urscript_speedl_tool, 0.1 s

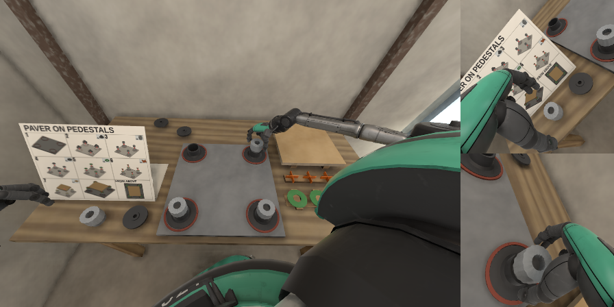R 141 506 517, 1 100 0, -67 1 74, 77, tips 15 1 124, 23 93 126, 7 93 125, -10 40 66, -21 39 60. L -438 354 110, 0 100 0, -29 0 -96, 84, tips 15 2 124, 23 -96 126, 6 -96 125, -10 -40 66, -21 -39 59. Base. Head -28 45. Camera 585, 2 74 67, 100 -3 0

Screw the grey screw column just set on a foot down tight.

speedl(in_tool([0.000, 0.007, -0.004, -0.03, 0.01, -1.17]), a=5) # right
rq_move(50) # right
set_thumb([0.000, 0.000, 0.000]) # right
set_index([0.000, 0.000, 0.000]) # right
set_middle([0.000, 0.000, 0.000]) # right
set_ring([0.000, 0.000, 0.000]) # right
set_little([0.000, 0.000, 0.000]) # right
speedl(in_tool([0.000, 0.000, 0.000, 0.00, 0.00, 0.00]), a=5) # left
rq_move(32) # left
set_thumb([0.000, 0.000, 0.000]) # left
set_index([0.000, 0.000, 0.000]) # left
set_middle([0.000, 0.000, 0.000]) # left
set_ring([0.000, 0.000, 0.000]) # left
set_little([0.000, 0.000, 0.000]) # left
set_base([0.000, 0.000, 0.00])
set_head([0.00, 0.00])
